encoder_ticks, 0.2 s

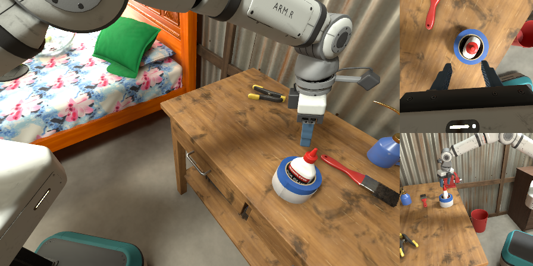R joints -31 57 55 -12 58 50, 726 355 203, 25 -6 -97, -23 -97 0, 56. Torso joints 530. Camera 522 -34 556, -10 69 -72, 99 17 3
1695,2698,2677,1910,2702,2615,56,530

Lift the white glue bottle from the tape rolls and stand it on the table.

1698,2699,2677,1911,2700,2612,56,530
